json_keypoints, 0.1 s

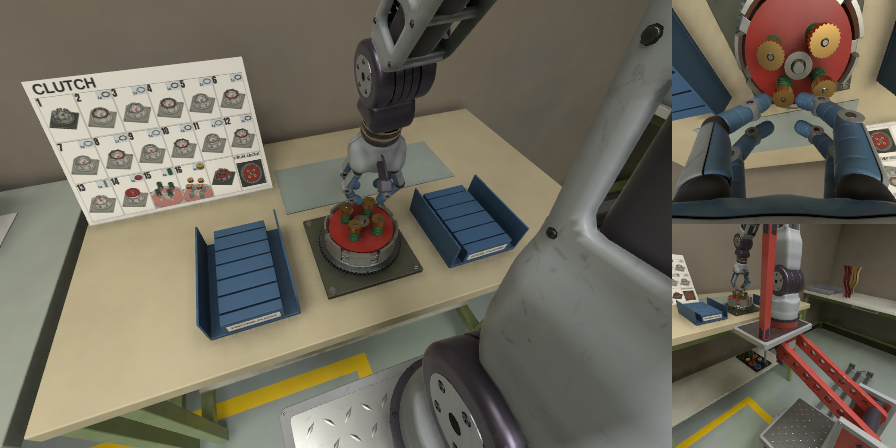R 668 -33 984, 21 -5 -98, 23 97 0, 26, tips 18 -21 146, 18 21 147, -18 20 146, -18 -20 147. Base. Head -19 49. Camera 287 165 1374, 62 -21 -76, -32 -95 0
{"arm": {"points": [642.2, -26.5, 1101.4, 662.7, -55.0, 984.3, 673.2, -10.4, 984.3], "thumb": [18.2, -21.1, 146.3], "index": [18.4, 20.7, 146.6], "middle": [-18.4, 20.3, 146.4], "ring": [-18.4, -20.4, 146.6]}, "base": [0.0, 0.0, 0.000], "head": [-0.331, 0.857]}

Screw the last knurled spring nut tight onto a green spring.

{"arm": {"points": [642.1, -31.1, 1101.4, 671.2, -50.6, 984.4, 665.5, -5.2, 984.4], "thumb": [18.1, -21.0, 146.3], "index": [18.4, 20.5, 146.6], "middle": [-18.4, 20.1, 146.6], "ring": [-18.4, -19.9, 146.4]}}
